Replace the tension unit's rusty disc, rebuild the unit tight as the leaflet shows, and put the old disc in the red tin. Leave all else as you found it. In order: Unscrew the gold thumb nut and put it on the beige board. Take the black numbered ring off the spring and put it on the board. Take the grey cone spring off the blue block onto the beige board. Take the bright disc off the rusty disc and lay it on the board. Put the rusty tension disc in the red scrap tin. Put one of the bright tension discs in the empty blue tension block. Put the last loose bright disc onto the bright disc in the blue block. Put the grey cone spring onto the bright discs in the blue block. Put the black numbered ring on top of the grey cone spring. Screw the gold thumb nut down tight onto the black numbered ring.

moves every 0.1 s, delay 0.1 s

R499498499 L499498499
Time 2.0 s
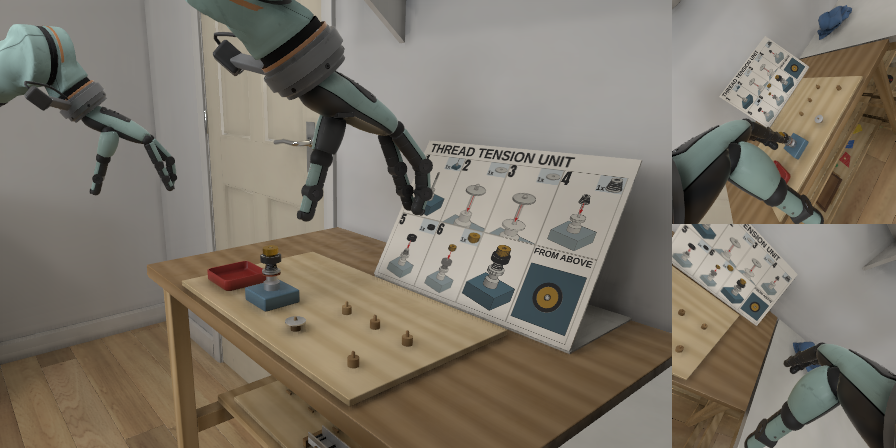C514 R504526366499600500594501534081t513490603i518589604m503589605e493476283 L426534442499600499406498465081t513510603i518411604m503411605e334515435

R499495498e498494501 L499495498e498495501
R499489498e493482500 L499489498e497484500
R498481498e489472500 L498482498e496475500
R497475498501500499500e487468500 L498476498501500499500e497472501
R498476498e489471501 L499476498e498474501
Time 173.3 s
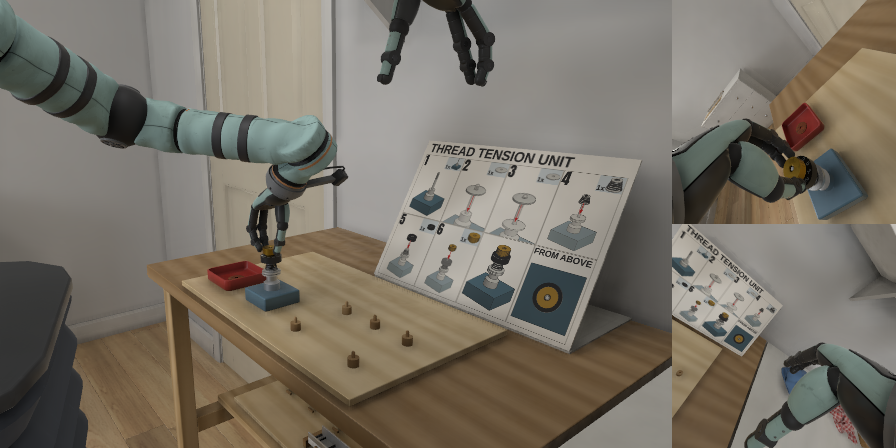C514 R522498388499600500594501534081t513490603i518589604m503589605e498436307 L468565470498600496578499438024t512480605i520443605m505444605e416511459

L500497500501451499500t501506499m500494500
L499496499500449499500t501505499i500496500m500495500
L498496499500449499500t500502500
L498497499501449499500
L498498499500449499500t500499500m500499500
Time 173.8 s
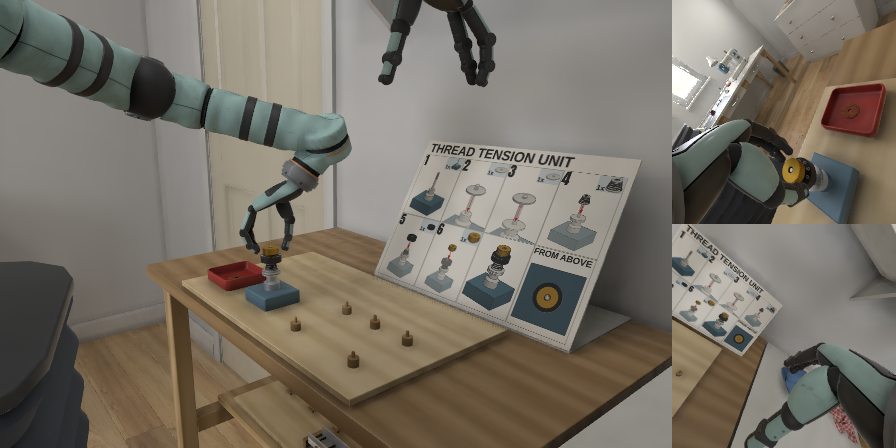C514 R522498388499600500594501534081t513490603i518589604m503589605e498436307 L469565469503600497596498529036t513486604i520437605m505438605e425500459

L499498499500450499500t500499500
L499498498500450499500
L498498498500450499500
L498498498500450499500
L498499499499450499500
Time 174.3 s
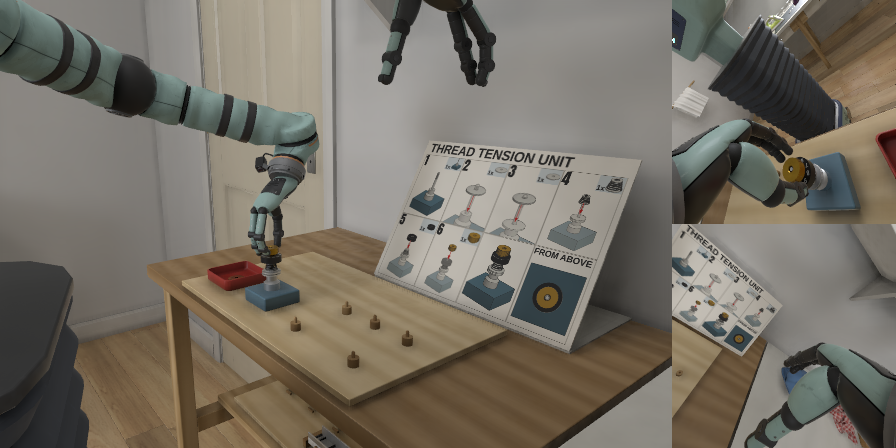C514 R522498388499600500594501534081t513490603i518589604m503589605e498436307 L470565469504600502529497596036t513485604i520437605m505437605e416499463

L499499499499450498500
L499498498500449499500
L499497498500449499500
L499498498500450498500e463482505
L499499498500451498500
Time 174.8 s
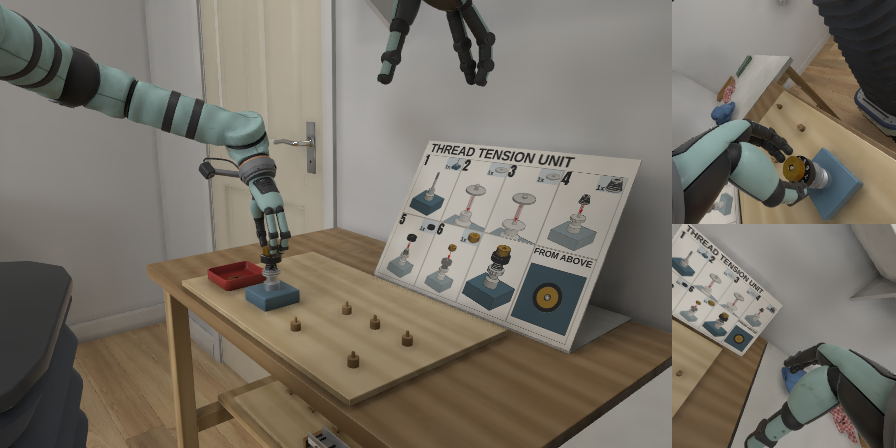C514 R522498388499600500594501534081t513490603i518589604m503589605e498436307 L471565471501600505436497577035t513485604i520437605m505437605e393496468

L499499498500456499500
L499498498501462499500
L499498497501467498500
L499498495499470498500e496494500
L499498495499471499500e491511498
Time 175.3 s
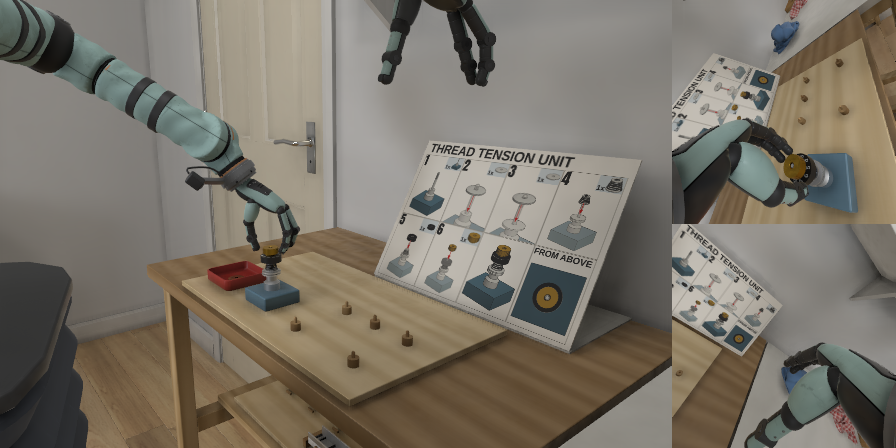C514 R522498388499600500594501534081t513490603i518589604m503589605e498436307 L470565471499600505401498511036t513485604i520437605m505437605e385483470

L500498498500470499500
L500498500500468499500
L500498500500465499500
L500498499501460499500
L500498498501454499500
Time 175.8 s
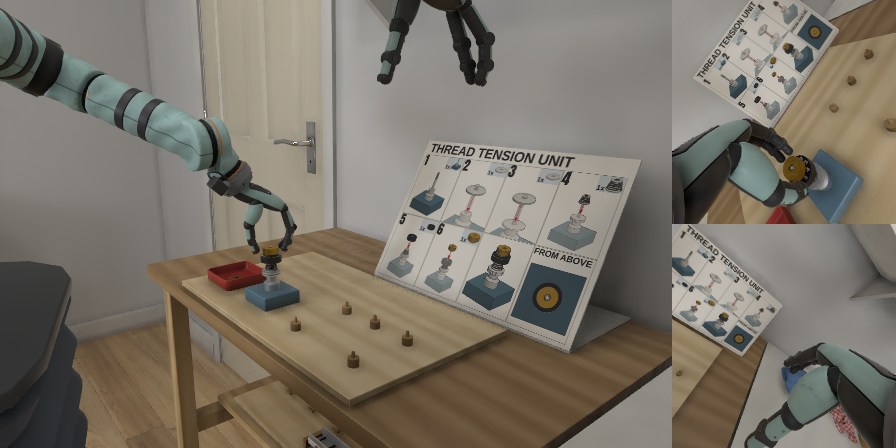C514 R522498388499600500594501534081t513490603i518589604m503589605e498436307 L470565471498600502413499450036t513485604i520437605m505437605e382491468

L499498499500450499500
L499498499500449500500e530533491
L500498498500449500500
L500498498501449500500
L500498498501458501500
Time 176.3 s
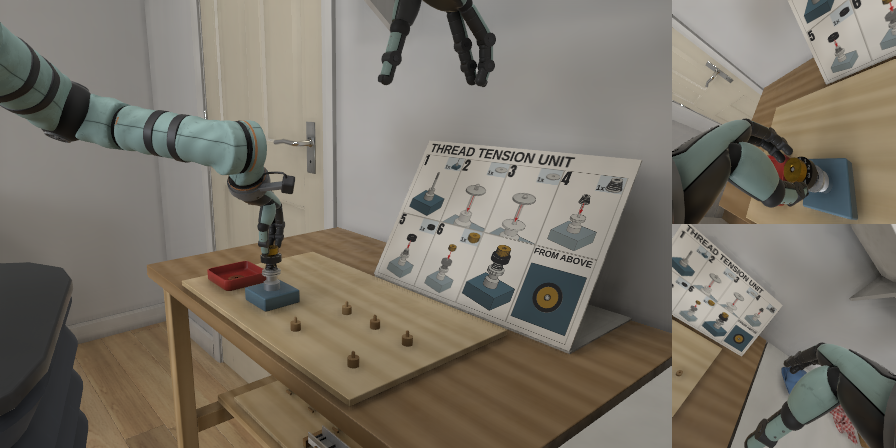C514 R522498388499600500594501534081t513490603i518589604m503589605e498436307 L469565471500600499492499400036t513485604i520437605m505437605e393509464

L500498497501478501500
hold
hold
hold
hold
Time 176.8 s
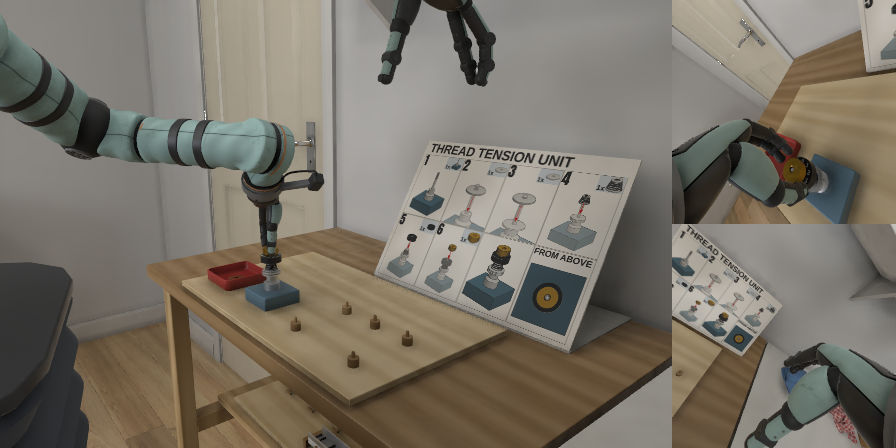C514 R522498388499600500594501534081t513490603i518589604m503589605e498436307 L469565471500600500521500402036t513485604i520437605m505437605e402515460

Lt500499500i500502500m500501500
Lt500495500i500505500m500505500
hold
Li500505500m500505500
Lt500496500i500505500m500505500
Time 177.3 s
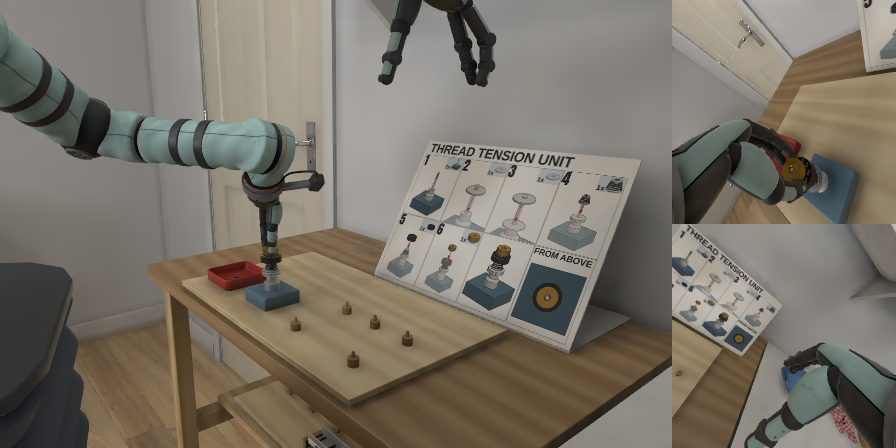C514 R522498388499600500594501534081t513490603i518589604m503589605e498436307 L469565471499600500521500402027t513481604i520442605m505441605e402515460

Lt500496500i500505500m500505500
Lt500496500i500505500m500505500
L500498499t500501500i500501500m500505500
L500498499500501500500t500498500i500502500m500501500
L499498499499513500500t500492499i499504499m500502499
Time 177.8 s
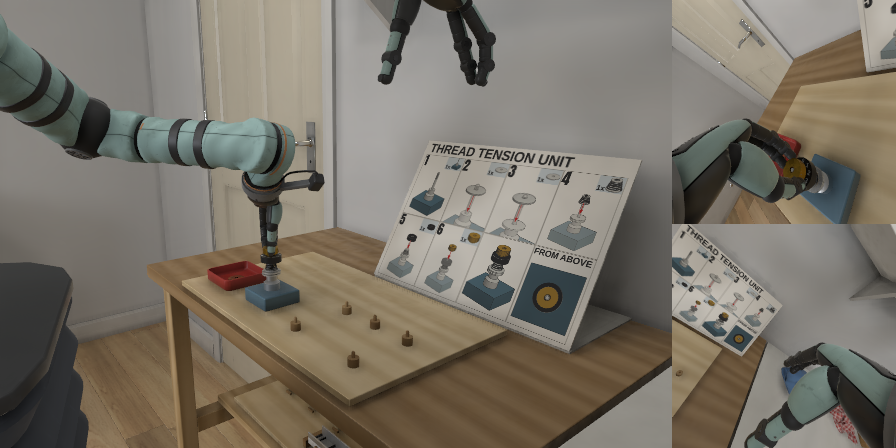C514 R522498388499600500594501534081t513490603i518589604m503589605e498436307 L469565471499600500520500402022t513480605i520446606m505446606e402515460

L499498499499529500500t501488497i499505498m500503498
L500498498500538500500i499505498m500504498
L499498499500541500500t500487496i499506498
L499498499500542499500m500505497
L500498499500542499500t500487496i499507498
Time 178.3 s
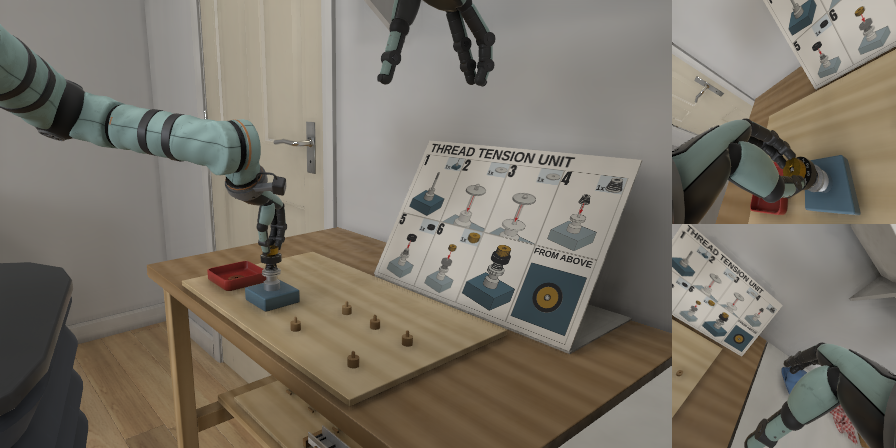C514 R522498388499600500594501534081t513490603i518589604m503589605e498436307 L469565471498600500461499408019t514478604i520446605m505447605e391508464

L500498499500539500500m500505498
L500498499500535500500
L500497499499531500500
L499497499499528500500
L499498499500525499500
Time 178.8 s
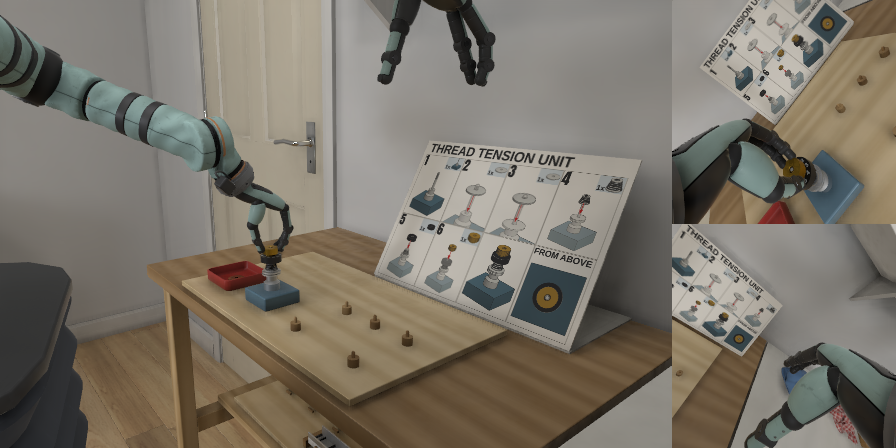C514 R522498388499600500594501534081t513490603i518589604m503589605e498436307 L470565471498600501412498453019t513478604i520447605m505447605e381495468

L500498499500523499500
L500497499500523500500
L499498499499522500500
L499498499499522500500
L500497499500522500500
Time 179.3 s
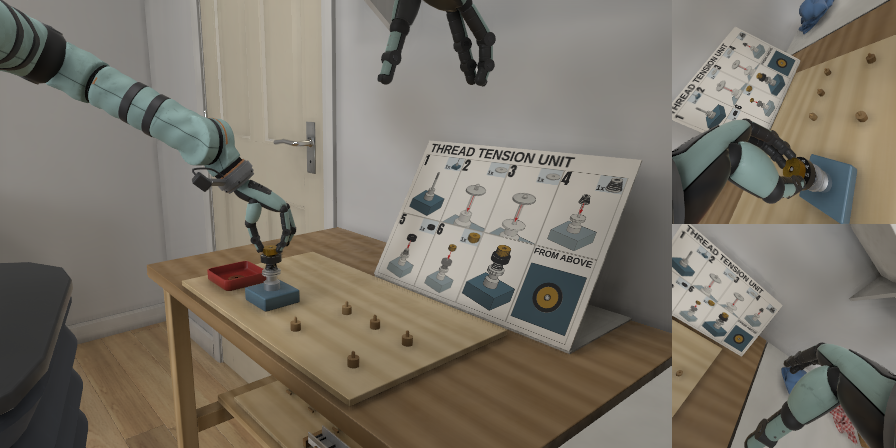C514 R522498388499600500594501534081t513490603i518589604m503589605e498436307 L470565471499600501400499496019t513478604i520446605m505447605e382487469

L500497499500522499500
L499498499500522499500
L499498498500524500500
L500498498499526500500
L500498498499529500500
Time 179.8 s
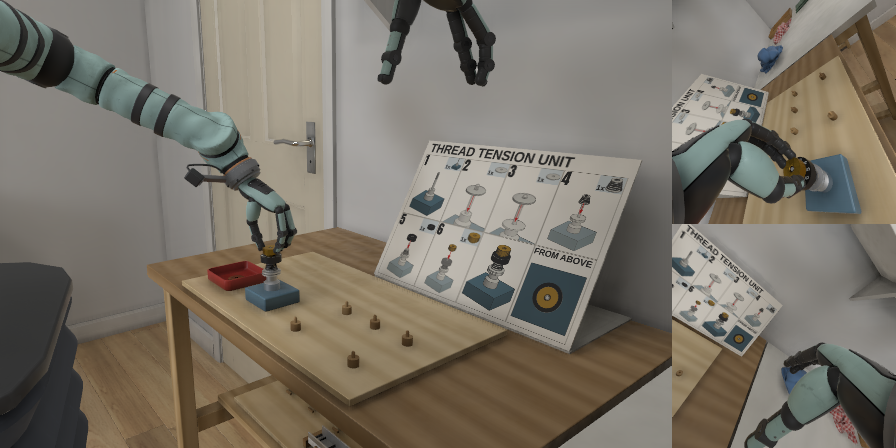C514 R522498388499600500594501534081t513490603i518589604m503589605e498436307 L471565471500600502408499539019t514478604i520446605m505447605e384488469

L500497498500533500500
L500498498500538500500
L500498498500542500500
L499498498500540500500t498487497
L499498498500534500500
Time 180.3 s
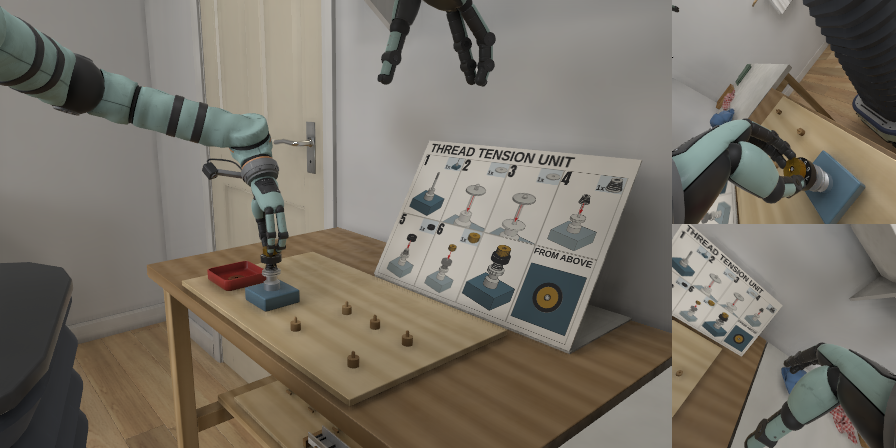C514 R522498388499600500594501534081t513490603i518589604m503589605e498436307 L471565470502600500455501589019t514478604i520446605m505447605e395498467

L499498498500531501500
L500498498500530501500
L500498498500530500500
L499498498500530500500
L499498498501530501500
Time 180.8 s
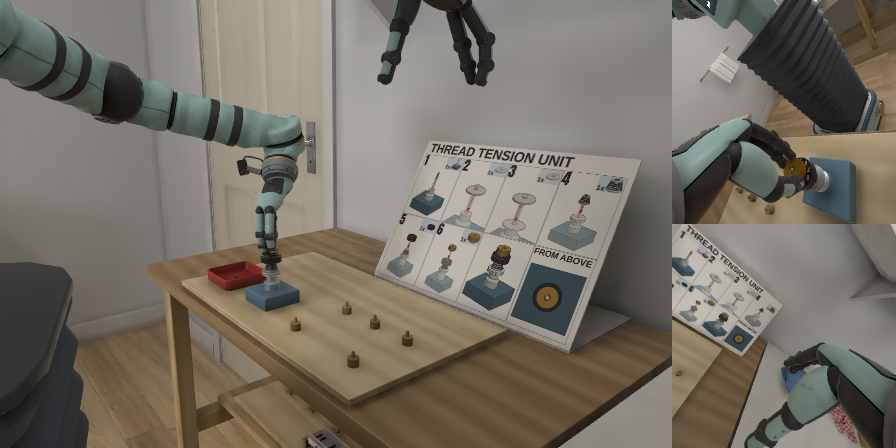C514 R522498388499600500594501534081t513490603i518589604m503589605e498436307 L471565469503600498513502599019t513478604i520446605m505446605e411502464

L499498498501530501500
L499498498500523500500
L499498498500515500500
L499498498501511500500
L499498498500496500500
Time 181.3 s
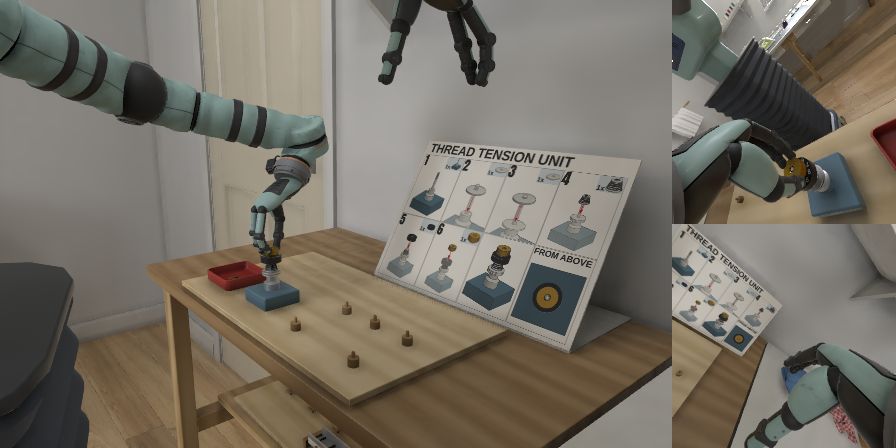C514 R522498388499600500594501534081t513490603i518589604m503589605e498436307 L470565469502600497552502585019t513478604i520446605m505447605e421502461

hold
hold
hold
hold
L499498498500505500500
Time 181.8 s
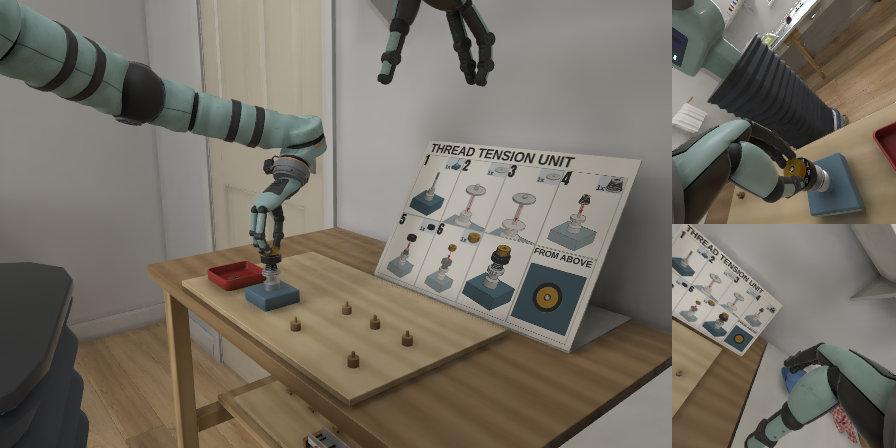C514 R522498388499600500594501534081t513490603i518589604m503589605e498436307 L470565469502600497548502588019t513478604i520446605m505447605e421502461

L499498498501515499500
L499498498501523499500
L499498498501525499500
L499498499501523499500
L499498499500517499500
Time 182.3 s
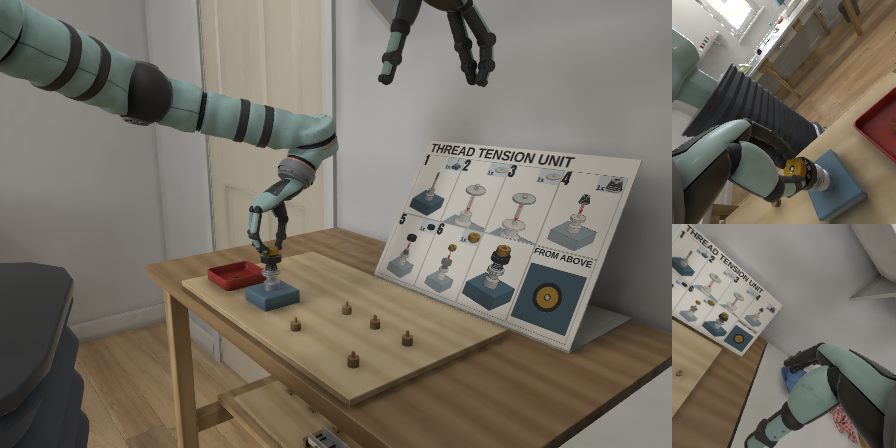C514 R522498388499600500594501534081t513490603i518589604m503589605e498436307 L470565469503600497574500567019t514478604i520446605m505447605e424502460

L499498499500500500500
hold
hold
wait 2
Lt497488496
L499498499500499500500t498494498i500503499m500502499
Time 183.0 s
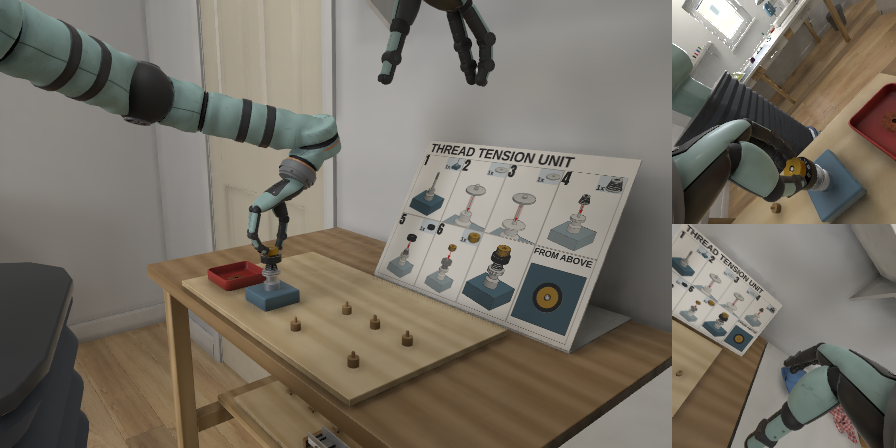C514 R522498388499600500594501534081t513490603i518589604m503589605e498436307 L470565469503600497577500564019t514478604i520446605m505447605e424502459

L499497499500496500500t500501500i500499500m500499500
L499491498501493500500
L499484498501490501500t500502500i500498500m500499500
L501475500501488501500t500502500i500497500m500497500
L504469502502488501500t499508500i500491500m500491500
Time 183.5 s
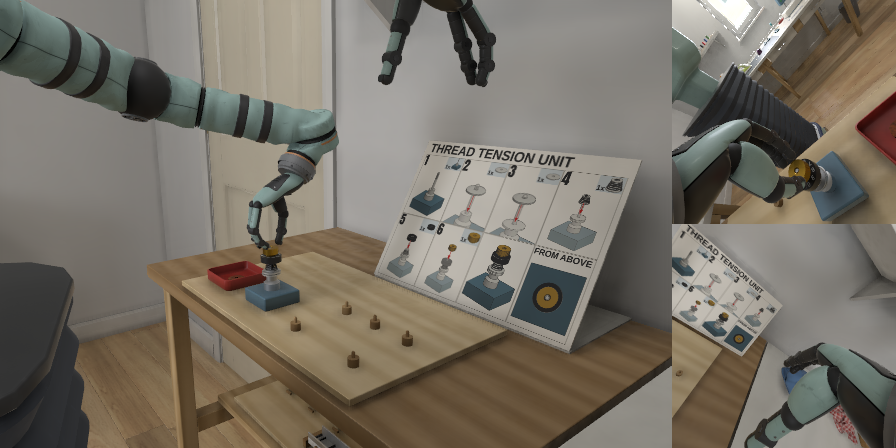C514 R522498388499600500594501534081t513490603i518589604m503589605e498436307 L470562469502600498569500572021t514479604i520445605m505445605e423500461

L508469506502489501500t499512500i500487500m500486500
L511473508501488501500t499511500i500488500m500487500
L510480507501488501500
L507486504501489500500
L503491501501494500500
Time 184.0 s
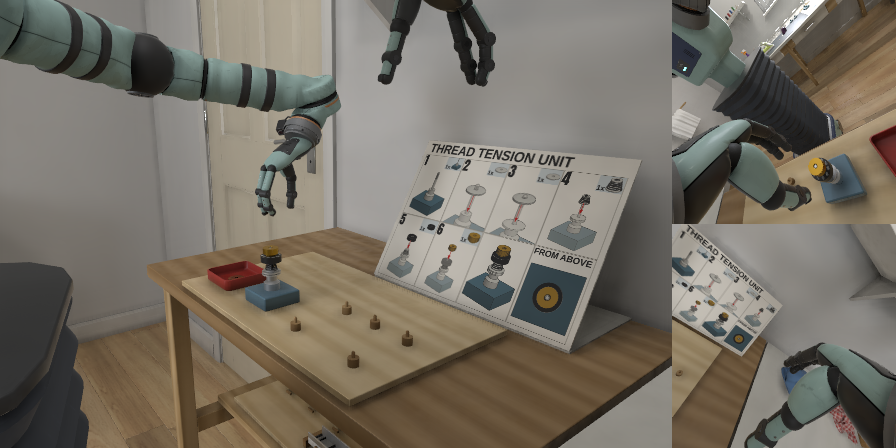C514 R522498388499600500594501534081t513490603i518589604m503589605e498436307 L475548473500600501551499586048t513491604i520430606m505431605e425491462

hold
L499498499
hold
hold
hold
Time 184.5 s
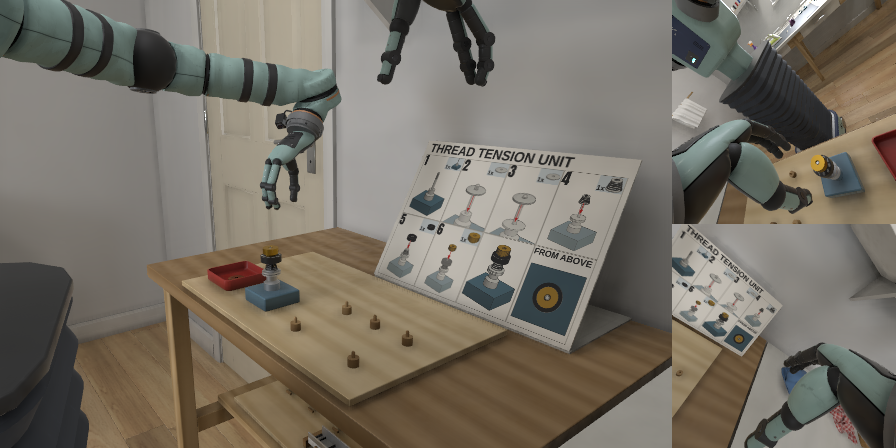C514 R522498388499600500594501534081t513490603i518589604m503589605e498436307 L476546474500600502546498589050t513492604i520430605m505430605e426490462

hold
hold
L498498497
hold
hold
hold
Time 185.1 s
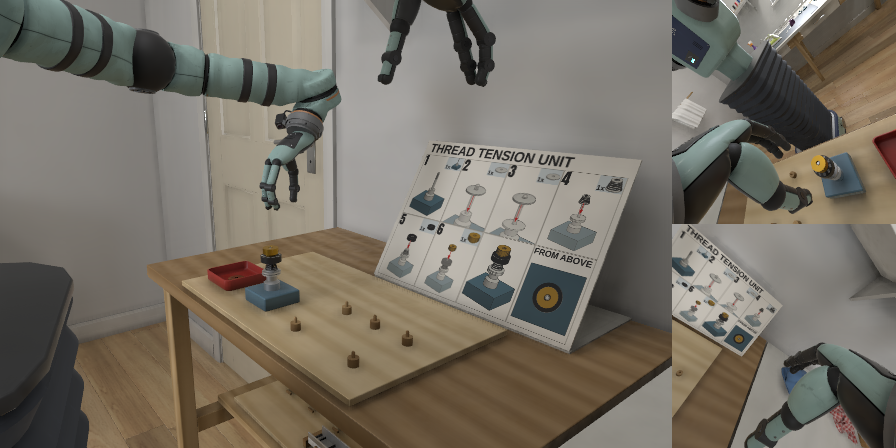C514 R522498388499600500594501534081t513490603i518589604m503589605e498436307 L476546474500600502546498589050t513492604i520430605m505430605e425490462

hold
hold
hold
hold
hold
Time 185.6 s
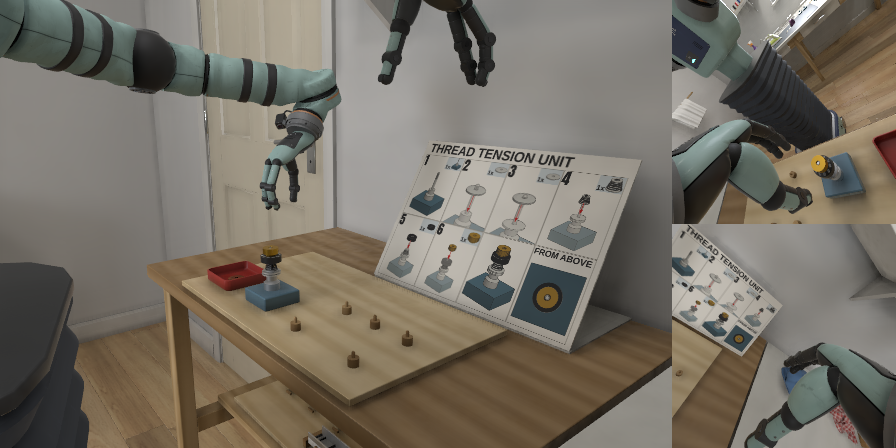C514 R522498388499600500594501534081t513490603i518589604m503589605e498436307 L476546474500600502546498589050t513492604i520430605m505430605e425490462

hold
hold
hold
hold
hold
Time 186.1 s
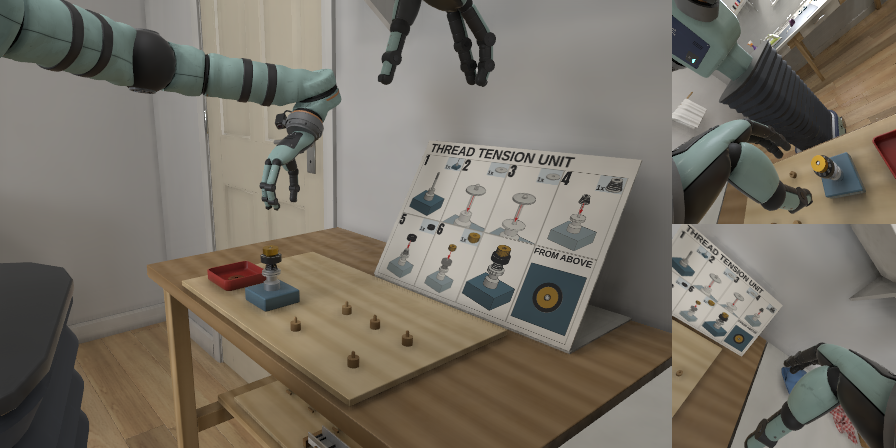C514 R522498388499600500594501534081t513490603i518589604m503589605e498436307 L476546474500600502546498589050t513492604i520430605m505430605e425490462

done
